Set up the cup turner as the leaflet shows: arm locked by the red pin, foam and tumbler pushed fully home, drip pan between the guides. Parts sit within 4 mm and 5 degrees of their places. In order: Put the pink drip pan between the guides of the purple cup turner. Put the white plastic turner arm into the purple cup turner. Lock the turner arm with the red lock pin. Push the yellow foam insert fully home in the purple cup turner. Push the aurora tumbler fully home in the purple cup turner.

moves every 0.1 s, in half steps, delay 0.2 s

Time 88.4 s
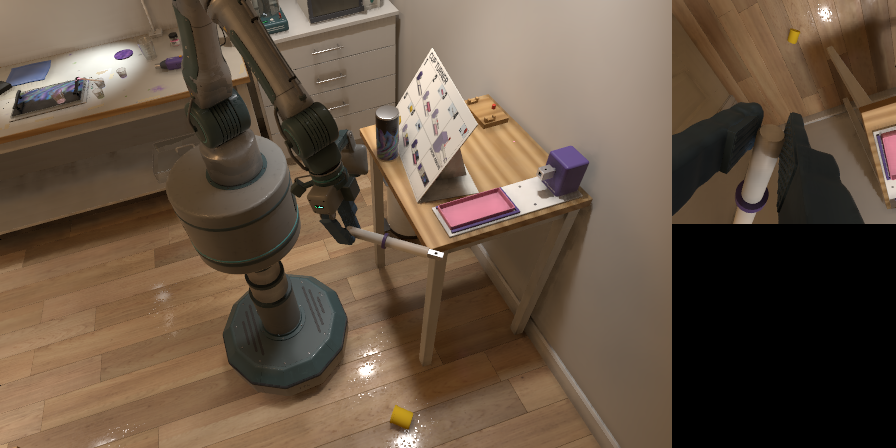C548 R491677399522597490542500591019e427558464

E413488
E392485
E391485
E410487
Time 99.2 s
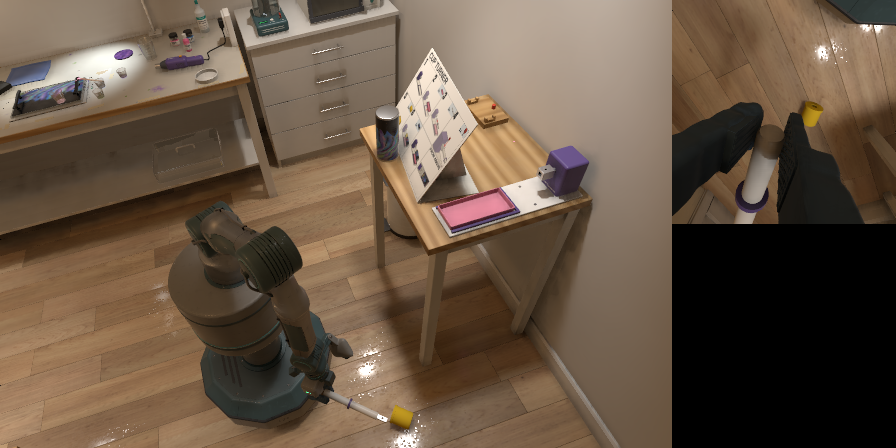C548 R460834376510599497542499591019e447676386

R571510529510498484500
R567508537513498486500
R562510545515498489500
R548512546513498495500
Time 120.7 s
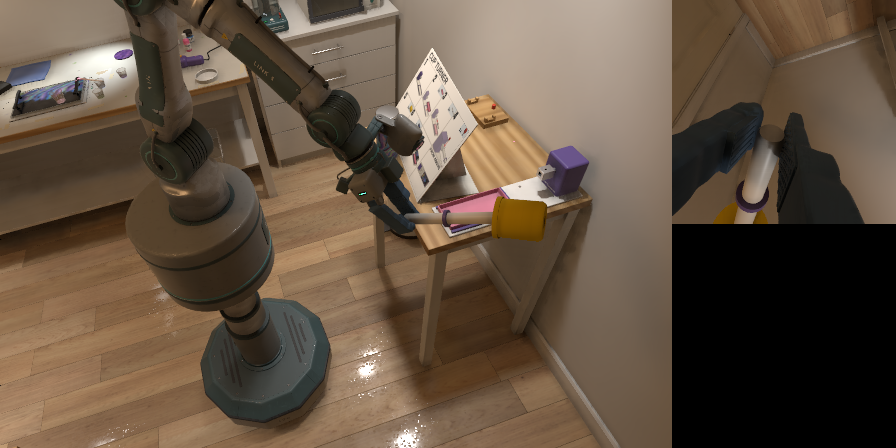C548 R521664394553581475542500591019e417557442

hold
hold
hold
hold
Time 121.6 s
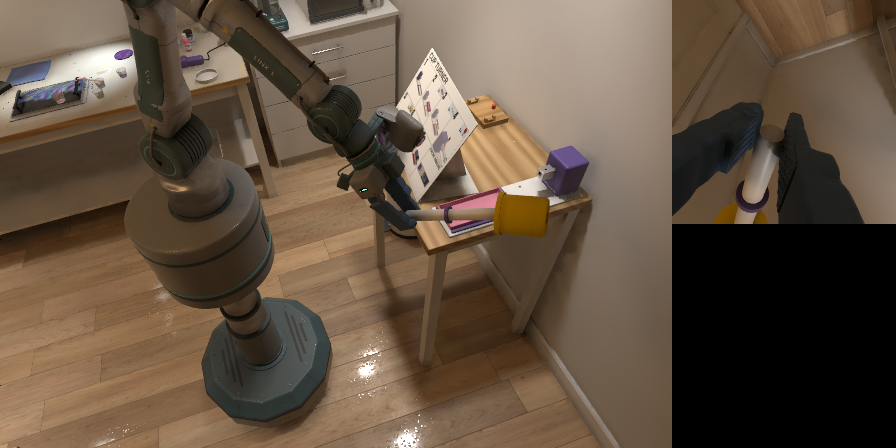C548 R523662395553581476542500591019e419554443

B554515499
B560517499
B564518500
B566518500
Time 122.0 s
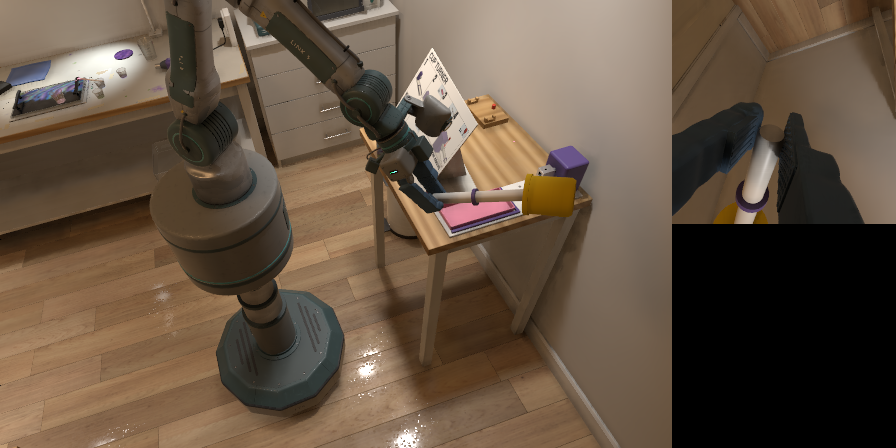C548 R538663406553581475542500591019e434554454

B565518500
B563517499
B558516499
B551514500
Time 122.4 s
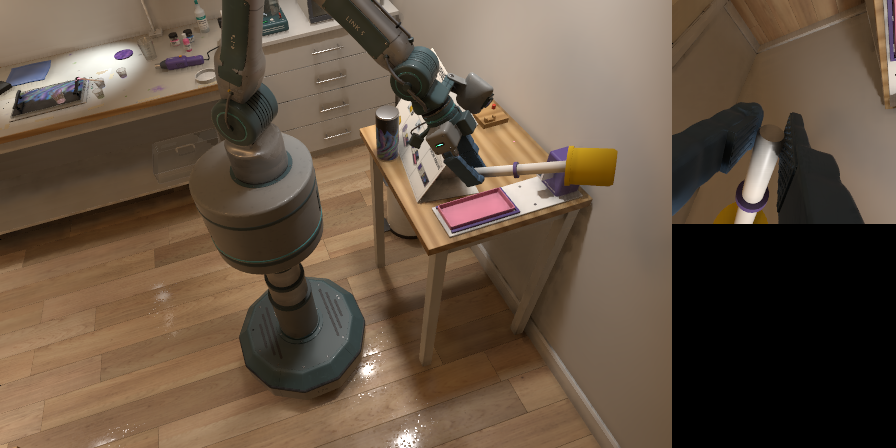C548 R562663422553581475542500591019e457554470

B542512500
B532509500
B520505500
hold
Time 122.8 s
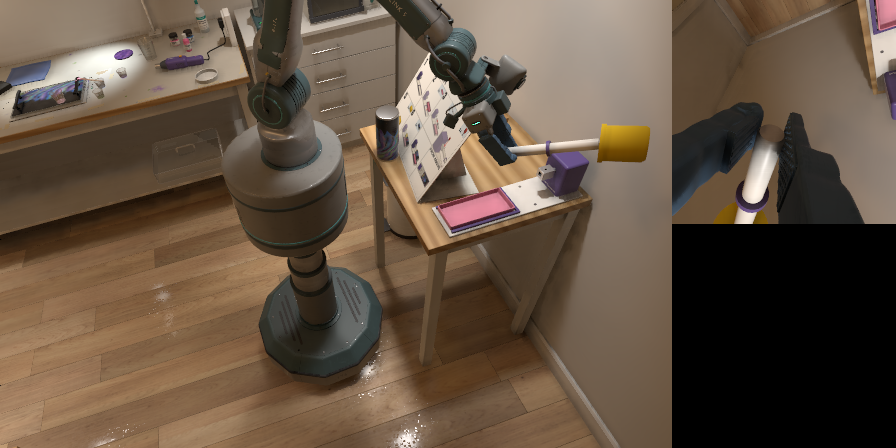C548 R580663435552581475543500590019e475554483

hold
hold
hold
hold
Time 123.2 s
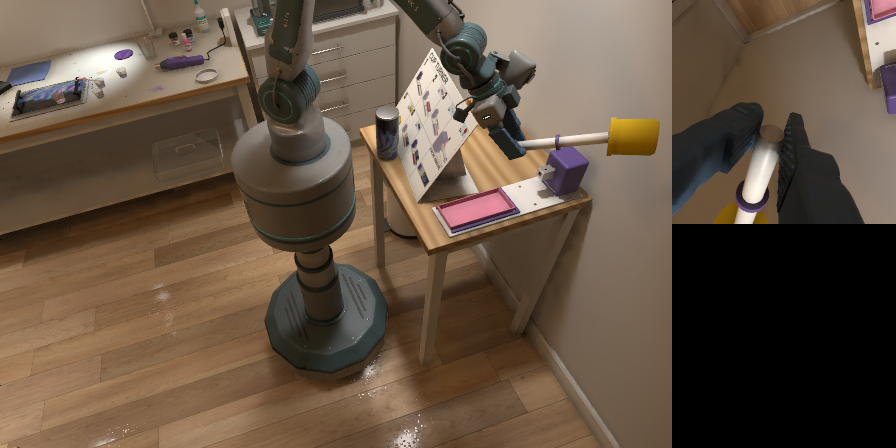C548 R584663437553581475543500590019e479554486

hold
hold
hold
R505496515500502500500
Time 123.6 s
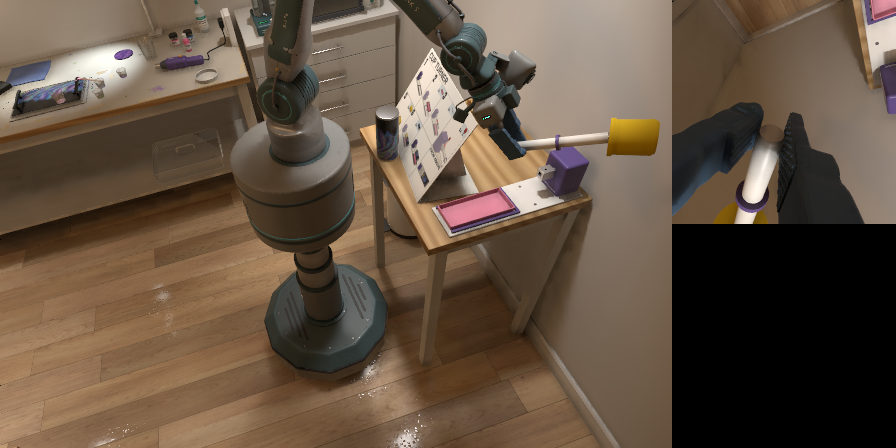C548 R584663438553581475543500591019e480554486

R514496531500504500500
R524496550500508500500
R530498566501510502500
R534500572501510502500
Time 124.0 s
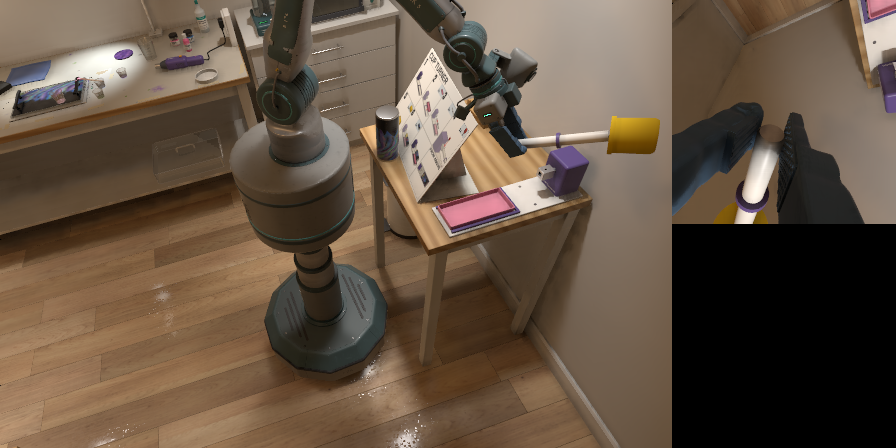C548 R585663440552582475544500590019e481554487

R536502574503508501500
R535502574503508501500
R535500574503510501500
R532502577502512499500
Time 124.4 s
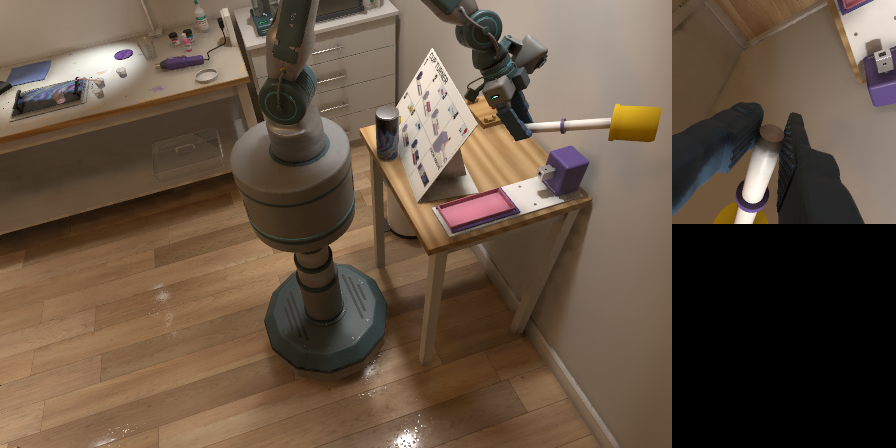C548 R593663454548583472550500587019e485556491

R524502577502512499500
R518500577500514500500
R513500577500518500500
R507500580500520500500
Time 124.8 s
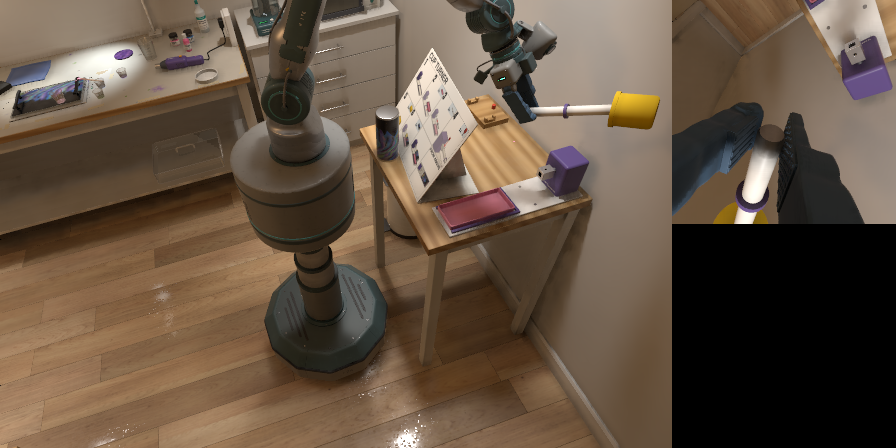C548 R600664470545584468558500582019e492557496

R501500581502520499500
R497500582503520500500
R498502582503520500500
R499504582500522500500
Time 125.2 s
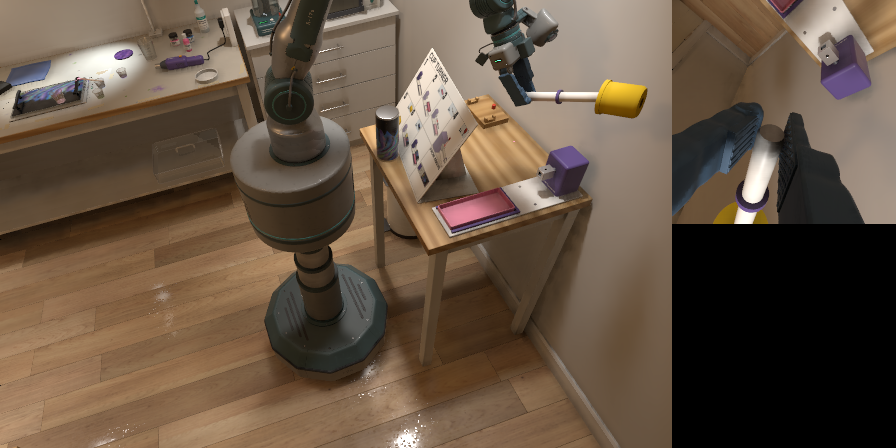C548 R602665486540584463569500573019e496560503

R501504581500522500500
R502502581500520500500
R500504580500520500500
R498506581500520500500
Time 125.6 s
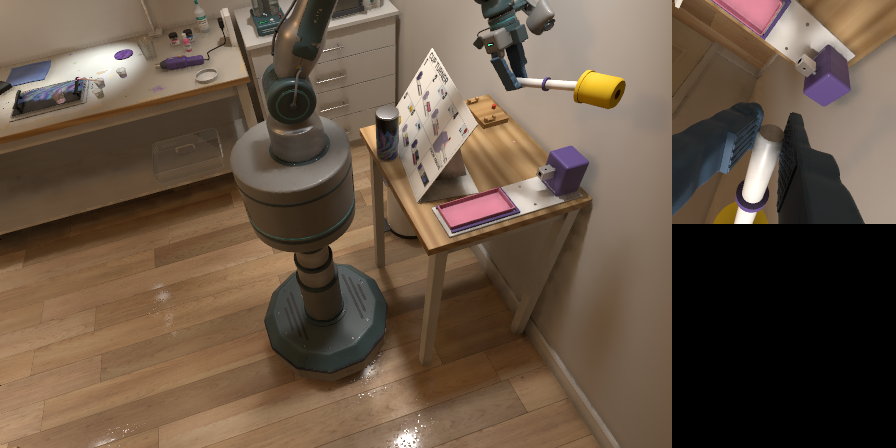C548 R603666503533584457580500560019e502563511

R499506580502520501500
R497506580502518501500
R496506580503516499500
R492508579503512499500
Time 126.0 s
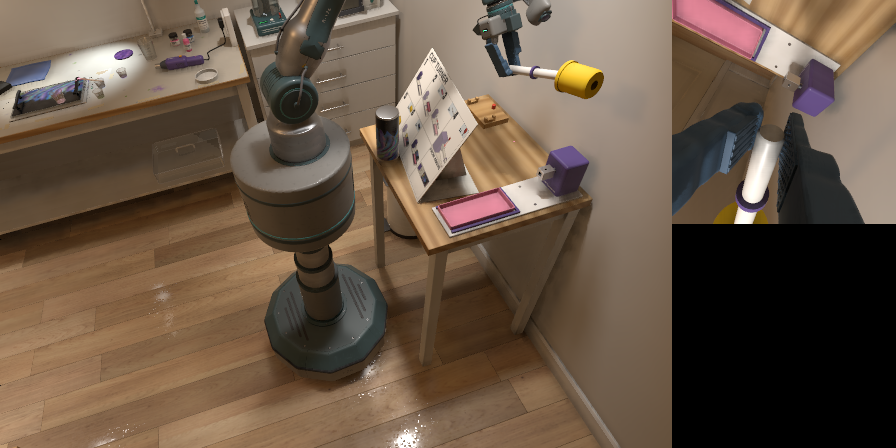C548 R603667520526585453588500548019e508568520

R491508579504510502500
R488508580504510502500
R487510579504510502500
R487510579504510501500
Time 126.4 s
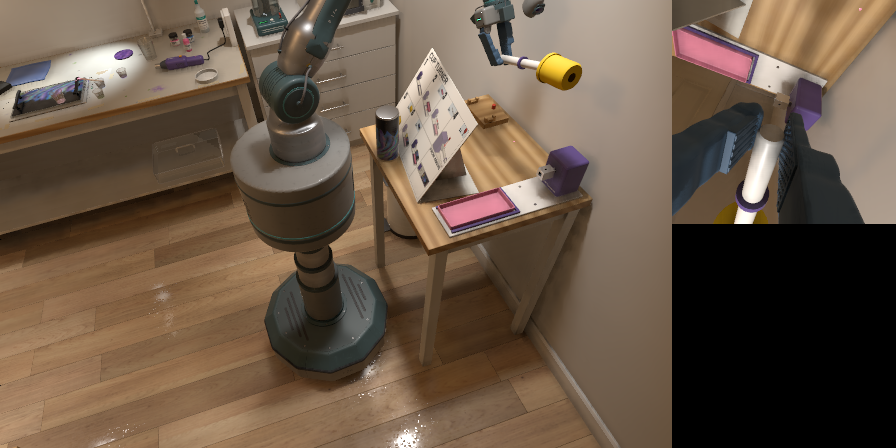C548 R602670537520586452592500539019e512574528

R487510578504510501500
R487512574504510499500
R489520568504510501500
R490530555506508502500
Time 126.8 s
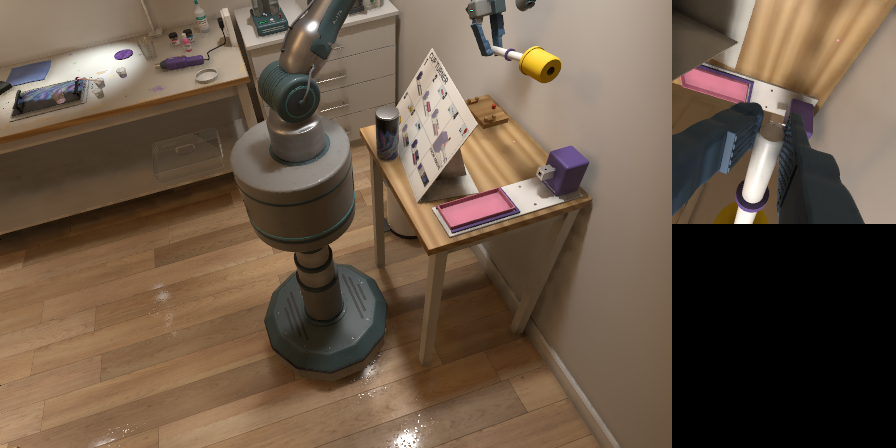C548 R600672554515587453595500531019e514580537

R492544545506504502500
R494556529506502500500
R495566519506500502500
R495574511508500502500
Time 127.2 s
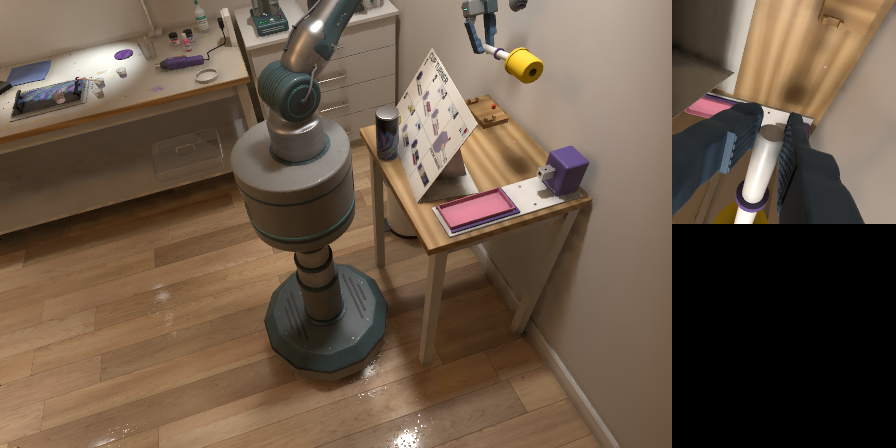C548 R598679567512589455597500526019e517587544

R496578507508500502500
R495580505508500500500
R496576507508500500500
R495564505506500501500
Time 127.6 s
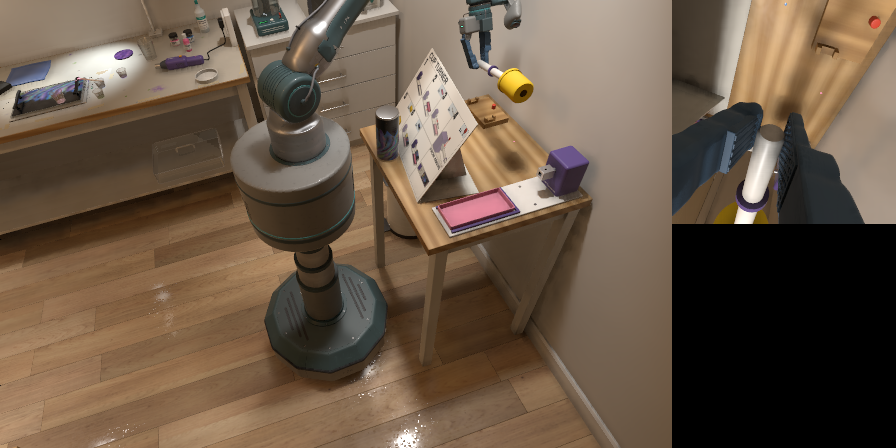C548 R597695571510591459597500525019e521593547

R497544503504500501500
R498522501
hold
hold
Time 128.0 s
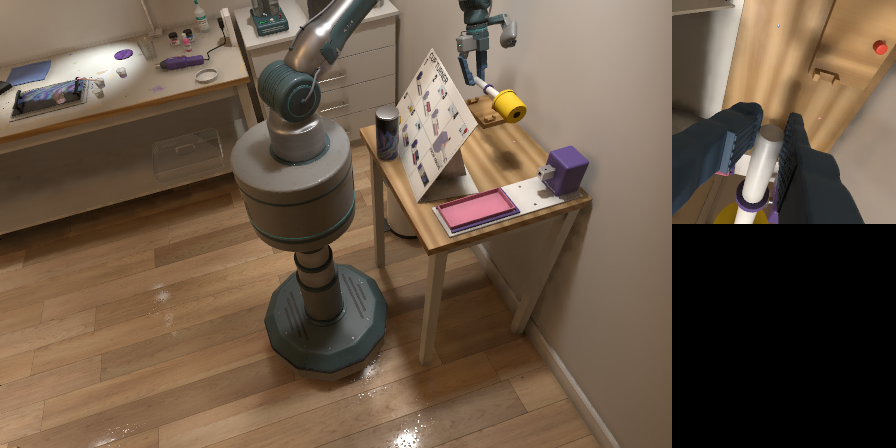C548 R597709572510593463597500525019e524598549

hold
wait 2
R499498496
R500500494
R500502494
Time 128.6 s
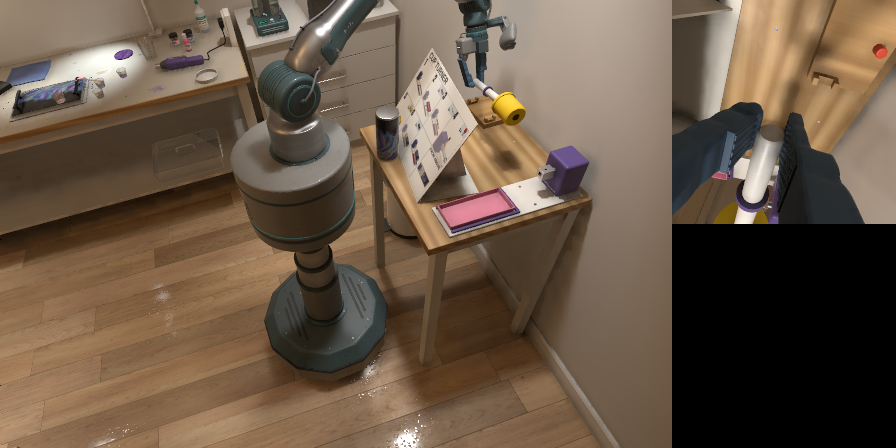C548 R597710573510593464597500525019e524599549

hold
hold
hold
R498510500502500500500
R498528501504500501500
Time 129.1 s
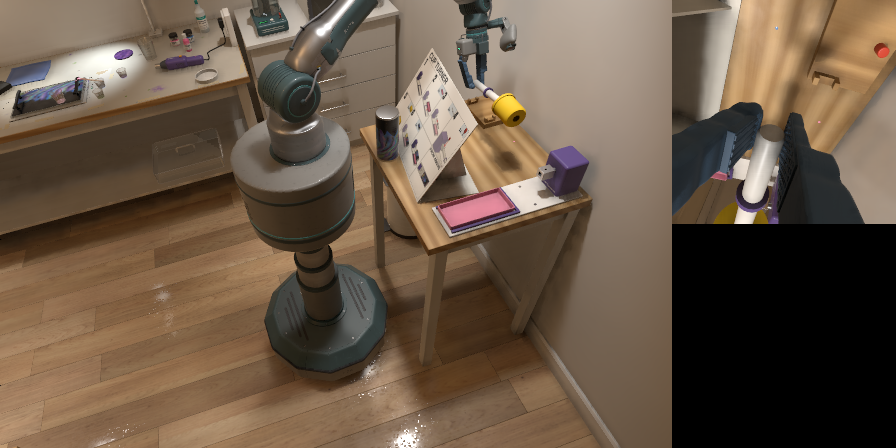C548 R597710572510593464597500525019e524599549

R495552503508500502500
R493566504510500502500
R491572504510500502500
R491572504510500503500
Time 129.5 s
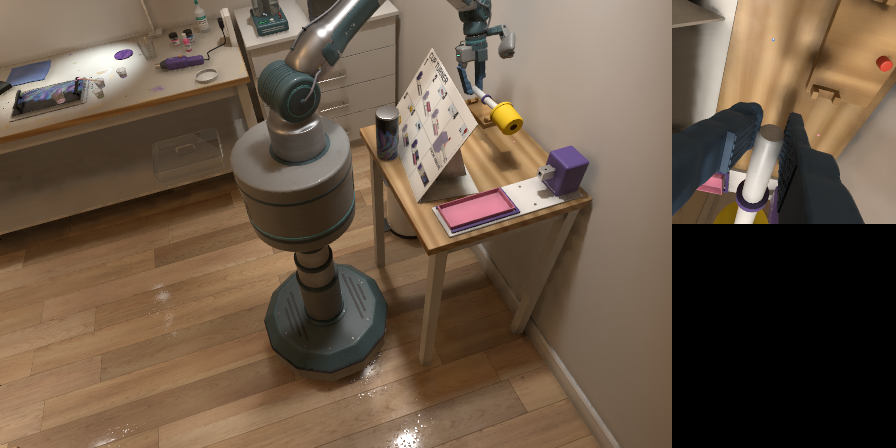C548 R596718573508594467597500525019e526602549

R491564504510500503500
R491554502512500501500
R496540499512500501500
R499528498510500502500
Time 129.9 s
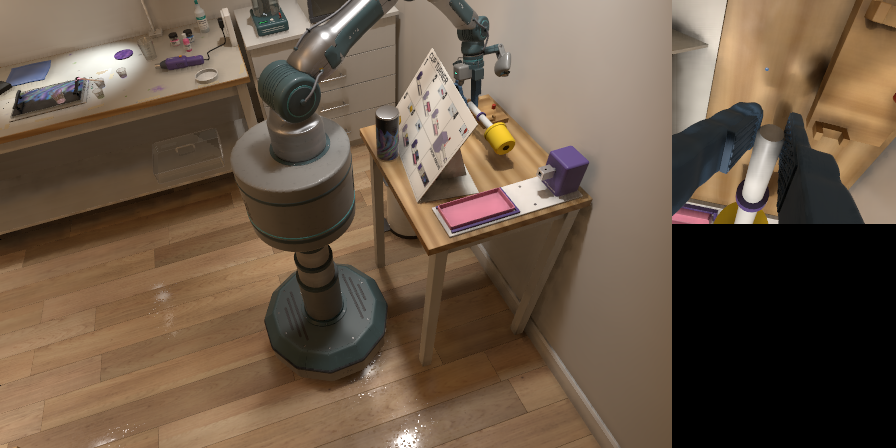C548 R595733575506596474597500525019e530609550

R499520496506500501500
R499512496504500501500
R499508496
R501506496502500500500
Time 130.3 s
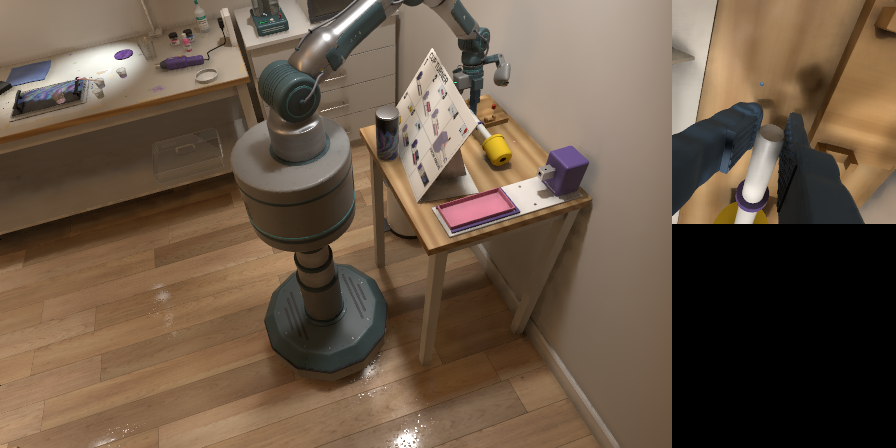C548 R595740574505598480597500525019e532611549

R501506496502500500500
R499502496
hold
hold
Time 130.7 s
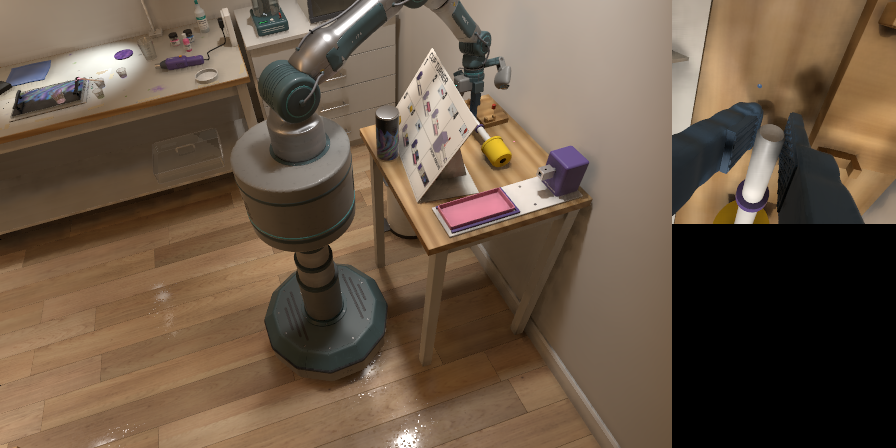C548 R595742574504598482597500525019e533613549

R498498500
hold
hold
R498496500
R498496501
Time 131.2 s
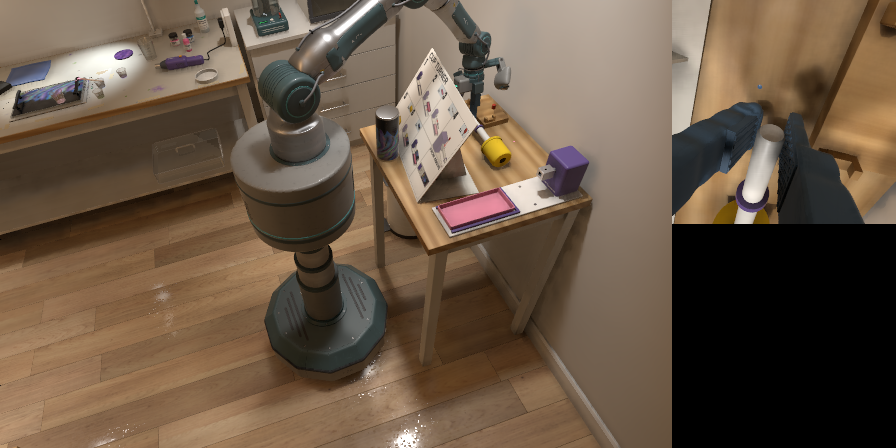C548 R595742574504598482597500525019e533613549

R497496505
R496496509
R495496511
R495496513
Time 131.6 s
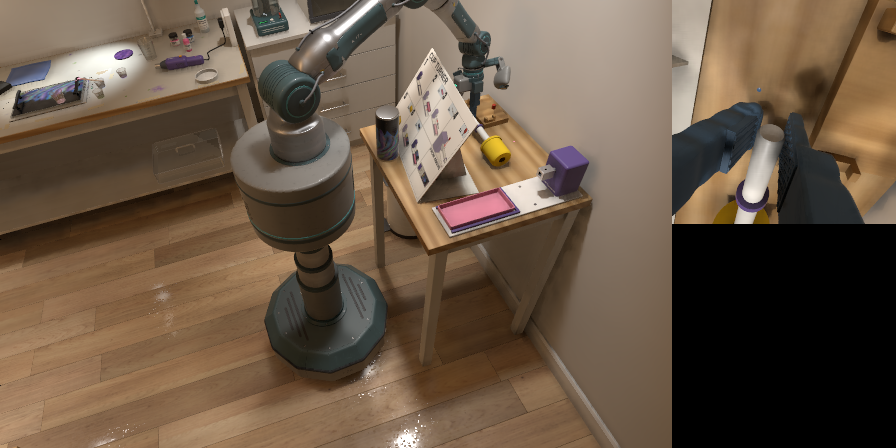C548 R595742575504598482597500525019e533613549

R494496515
R494496517
R494496517
R494494517
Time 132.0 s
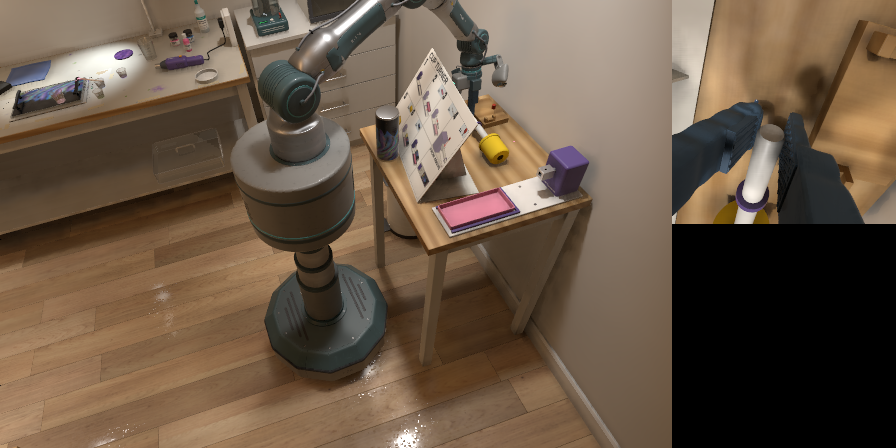C548 R594742578504598482597500525019e532614551

R496494515
R497494514
hold
hold
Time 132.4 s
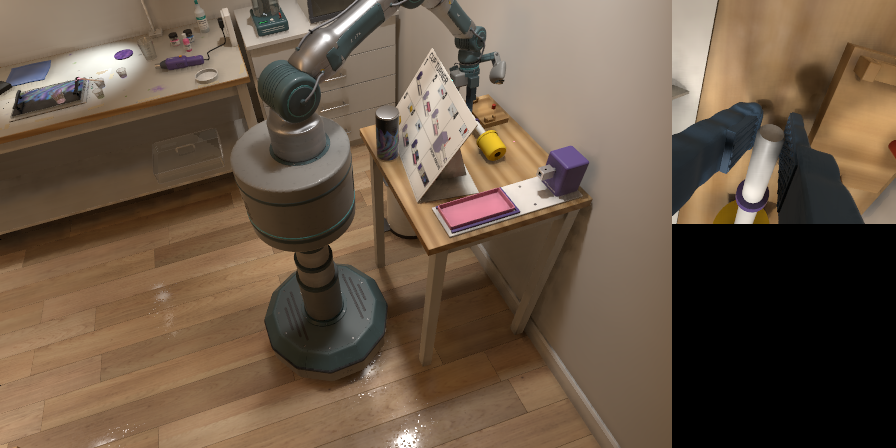C548 R593742582504598482597500525019e531615553

R499498498
hold
hold
hold
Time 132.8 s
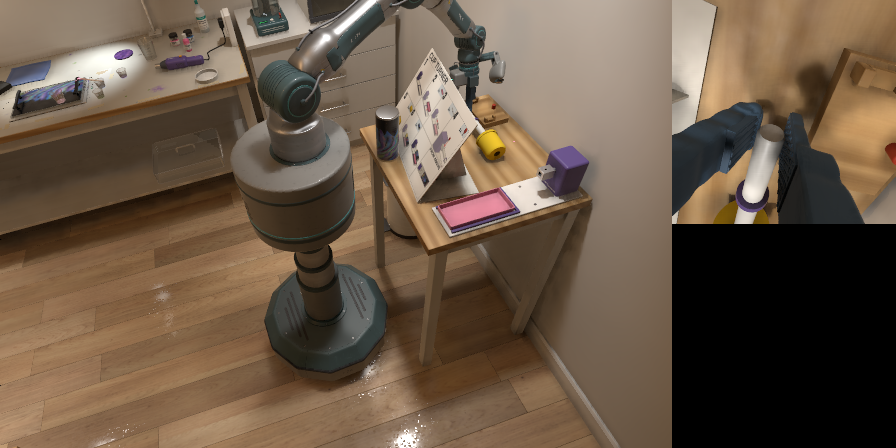C548 R593742583504598482597500525019e531615553

R499498498
R499500498
hold
R496500499
hold
R496498501
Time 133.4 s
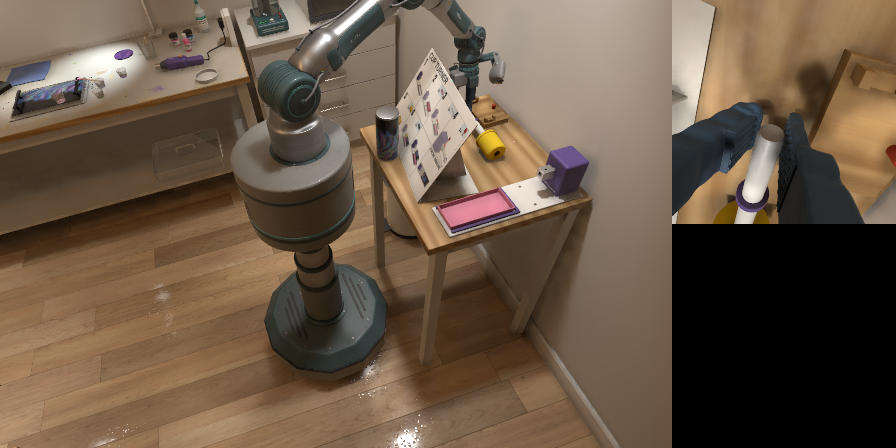C548 R593742583504598482597500525019e531615553

R497496503
R497496505
R496496507
R496496507
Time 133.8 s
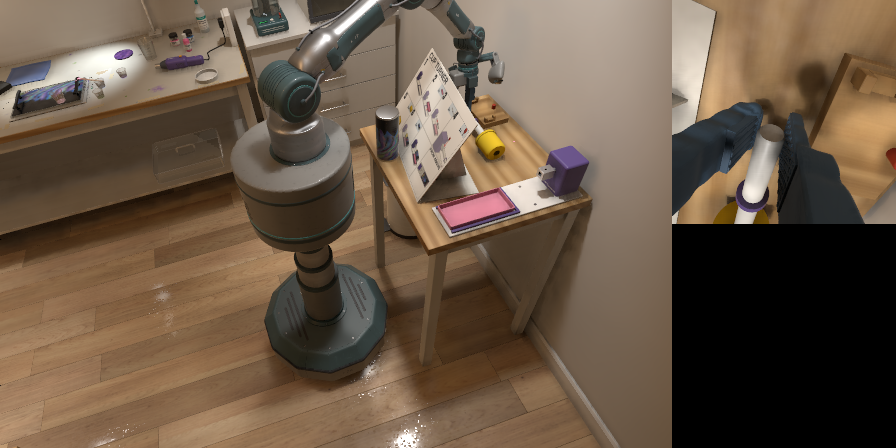C548 R592742584504598482597500525019e531616554

R496498507
hold
hold
hold
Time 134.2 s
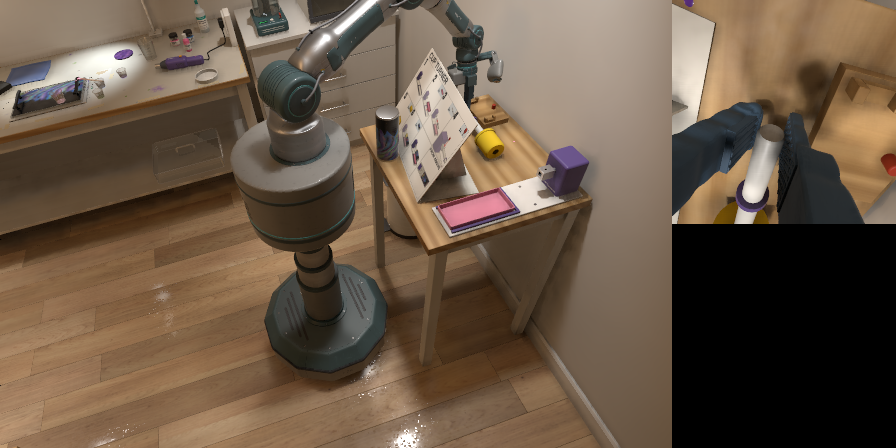C548 R592742586504598482597500525019e530616555

hold
R499498498
hold
R498498500
R498496501
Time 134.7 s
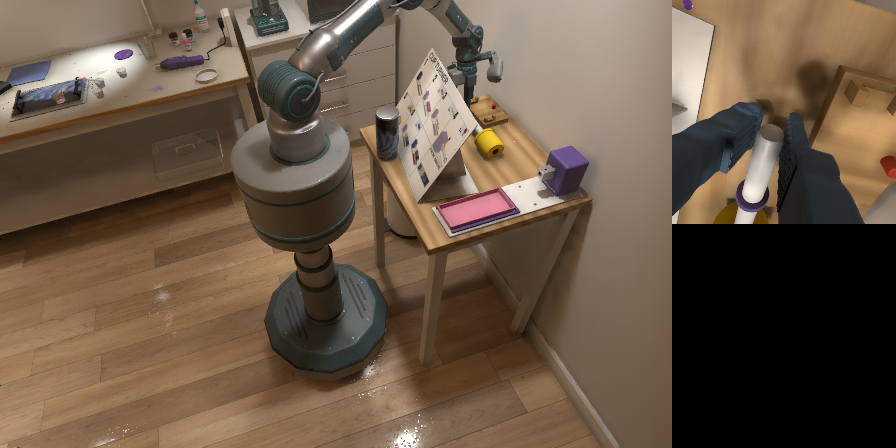C548 R592743586504598482597500525019e530616555

R497496503
R497496505
R495496505
hold
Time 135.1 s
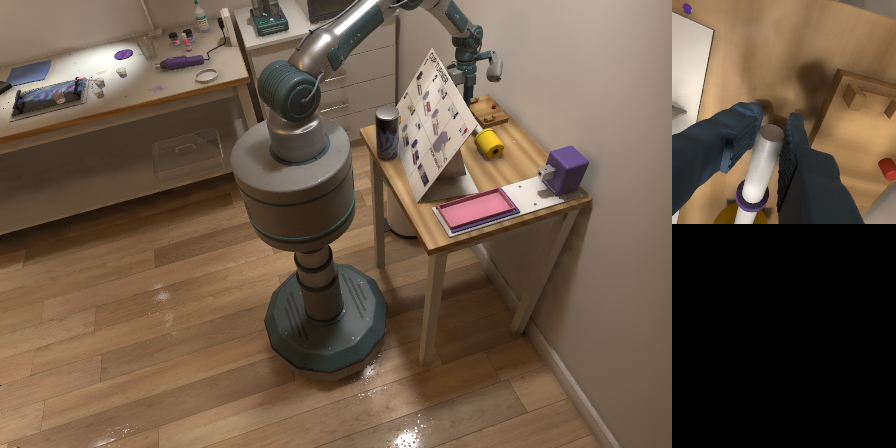C548 R592743587505598482597500525019e530617555

R498496500
hold
R499498498
hold
R498496500
R497496503
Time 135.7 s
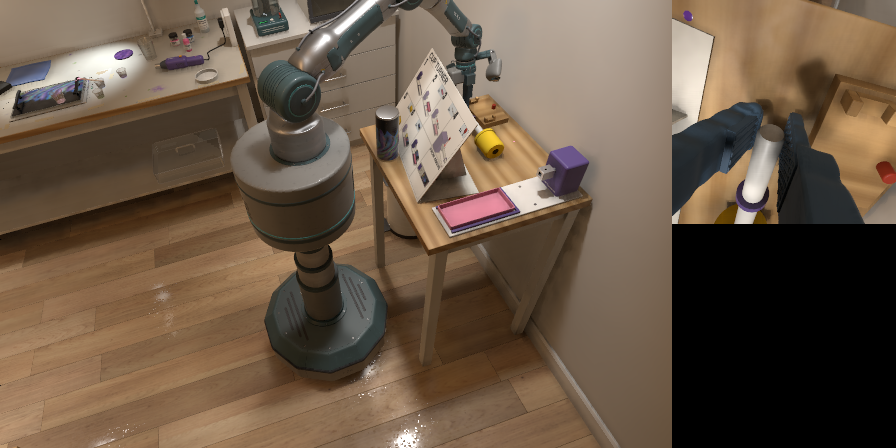C548 R591743588504598482597500525019e530617556

R496496509
R495496511
R495496513
R494496515
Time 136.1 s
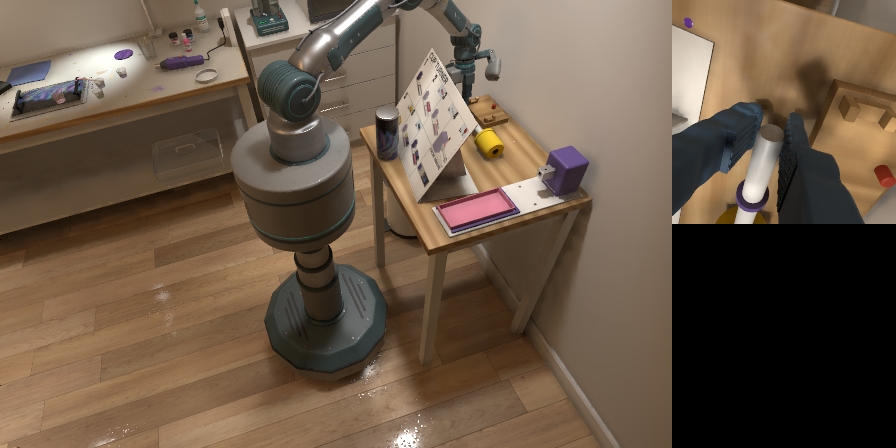C548 R591743589504598482597500525019e530617557

R494496515
R496496515
R497496514502500500500
R495496513
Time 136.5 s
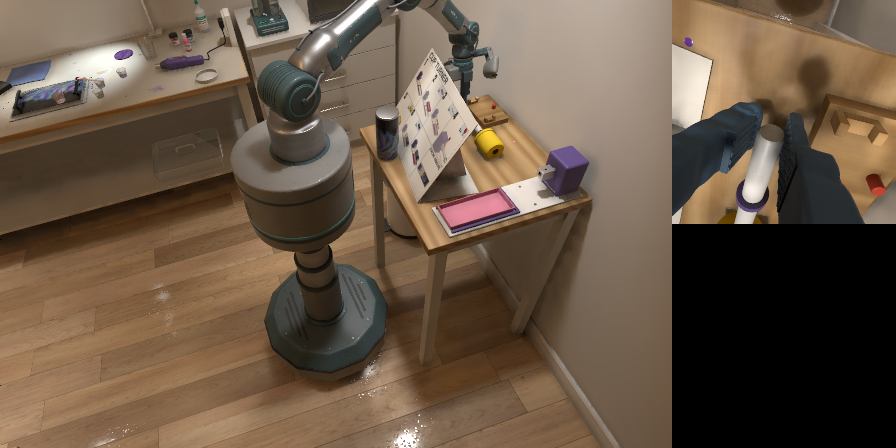C548 R590742593505598482597500525019e529618558

hold
hold
hold
R499484498
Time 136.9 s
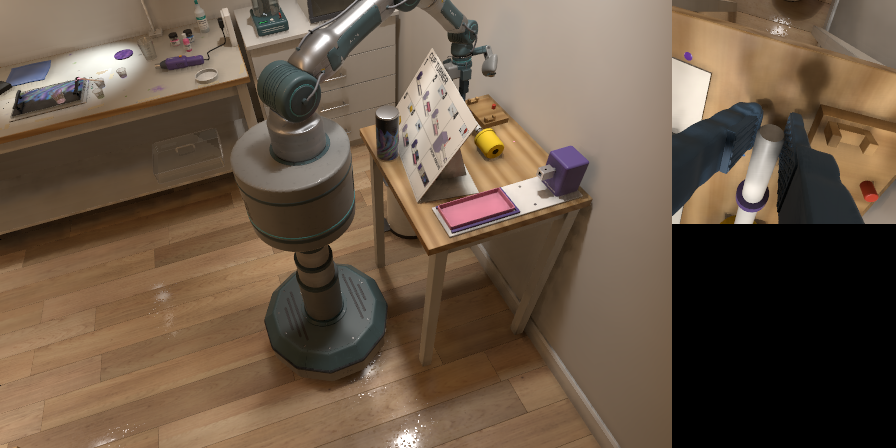C548 R589742596504598482597500525019e528619559

R498470500
R498454501
R498444501
R498438501
R496434499
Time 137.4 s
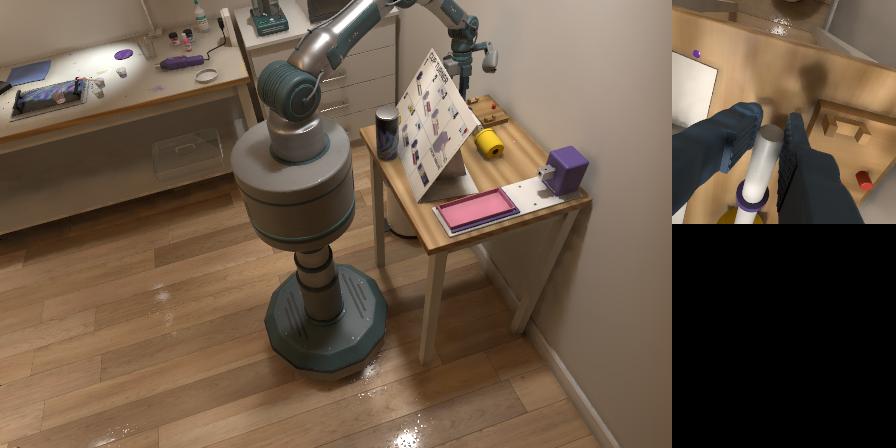C548 R589737596504598483597500525019e527616559

R496426493498498500500
R496416484496494499500
R498406475496492499500
R498400468496492499500
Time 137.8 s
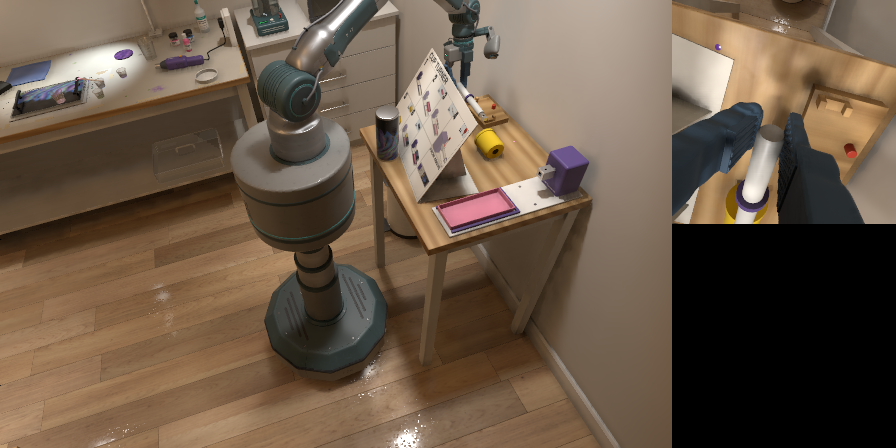C548 R589724596505598482597500525019e524607557

R499396466496492499500
R498398466494490500500
R498398466494490500500
R500404464496490499500
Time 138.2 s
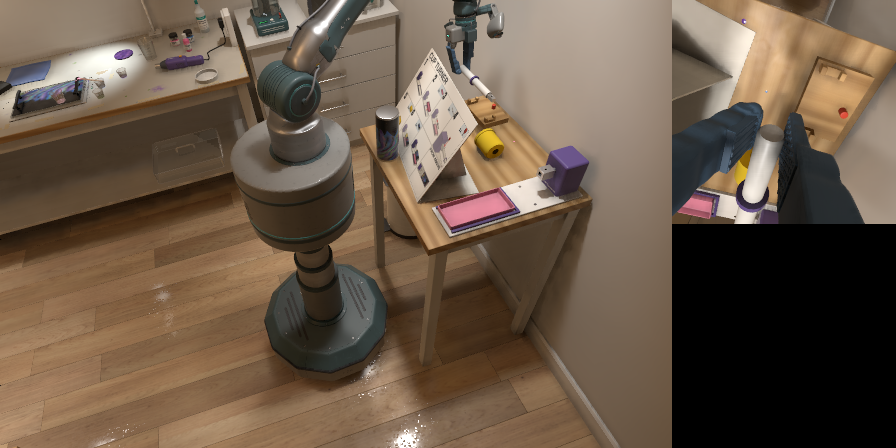C548 R589704591507598481595499531019e519594551

R497418463496484499500
R492436460498476499500
R486452461498470499500
R485460462498466499500
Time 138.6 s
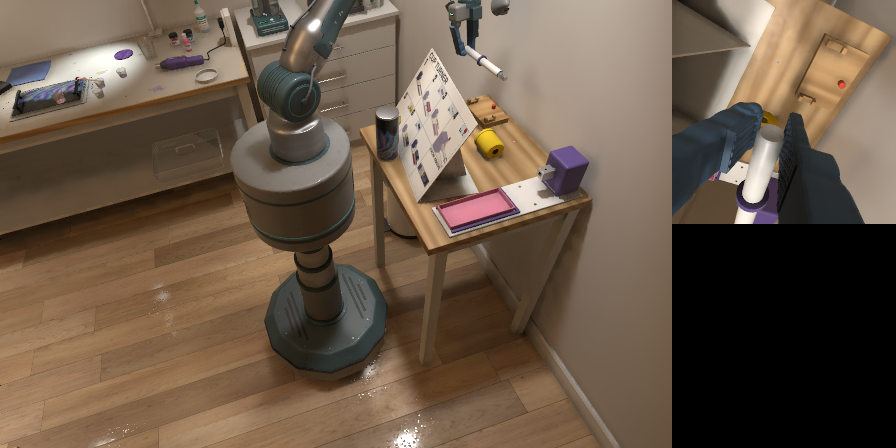C548 R589685584510597479592499540019e513583544

R486468460499464502500
R486472460499464502500
R485474461500464500500
R483472461500462500500
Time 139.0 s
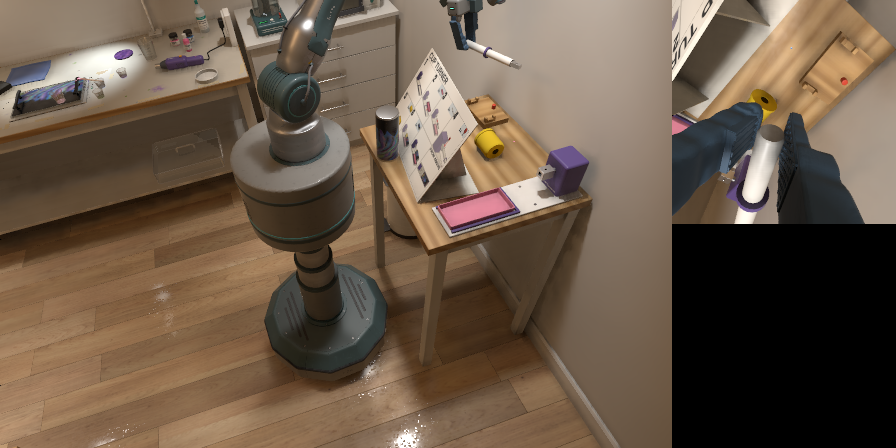C548 R586677576515597481579500561019e506574537

R483472463500462500500
R486476465500464500500
R488482471500464500500
R494488476500464500500
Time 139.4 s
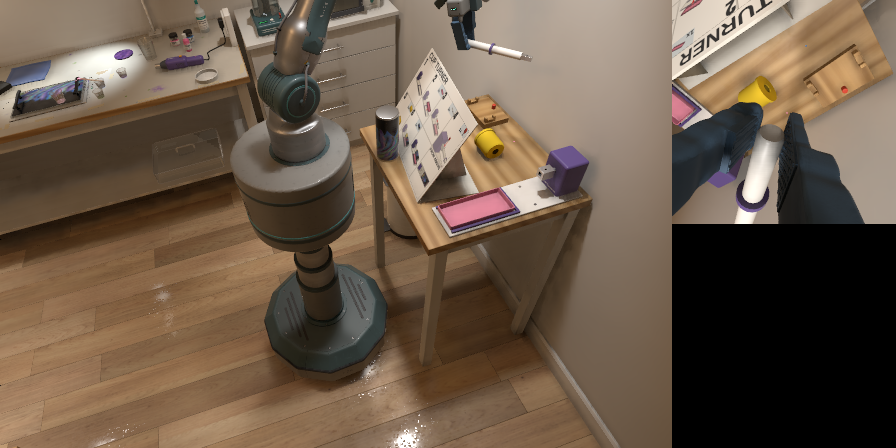C548 R583672569520597486560500580019e500567530

R496492481500464500500
R499496483498464501500
R499496487499464498500
R500498487499462498500
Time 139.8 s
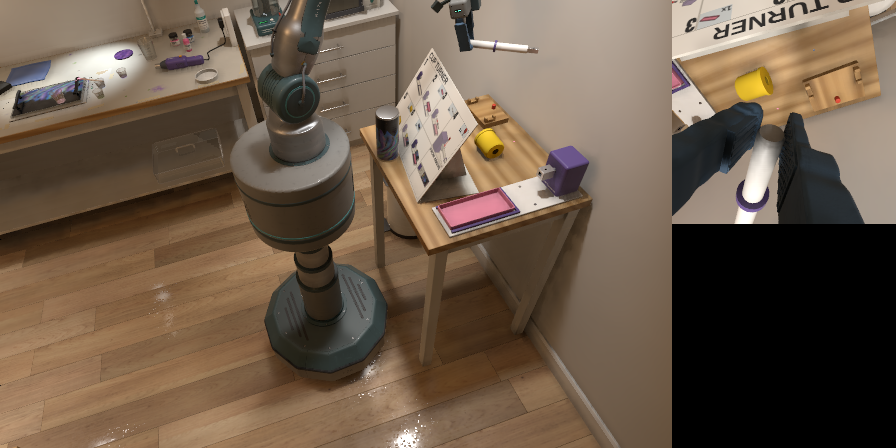C548 R582670564522597492536499593019e495563524

R499498486500462500500
R500498486500464500500
R501498486500464500500
R500498488500462500500
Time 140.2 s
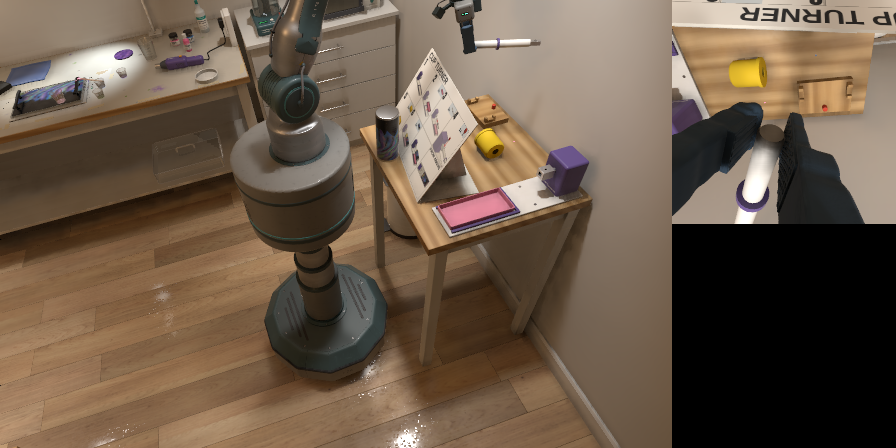C548 R582670561524597498509500600019e494561521

R498498488500462500500
R499496488500464498500
R498496487500464498500
R499496487500462500500
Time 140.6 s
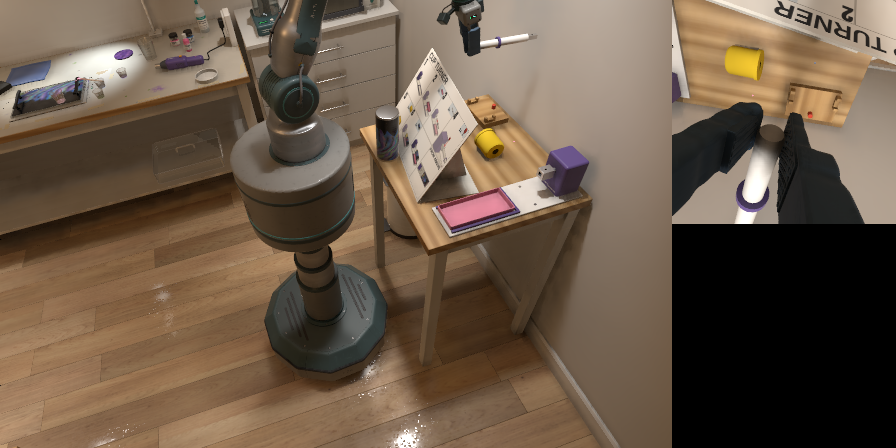C548 R582670559524597504482500598019e493560518

R502498488500462500500
R506498491500464500500
R511500496500464500500
R513502501500462500500
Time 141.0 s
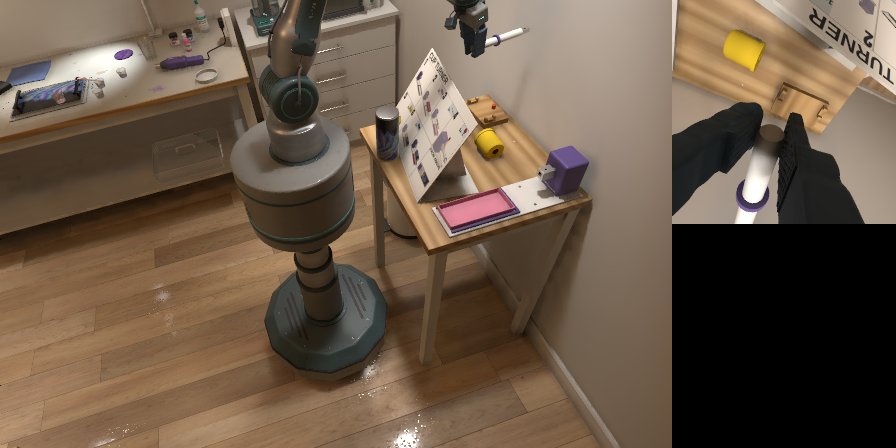C548 R583670557522597511456500590019e493560516

R518502502500462500500
R518502504500464500500
R519500503501464499500
R517500503501462499500
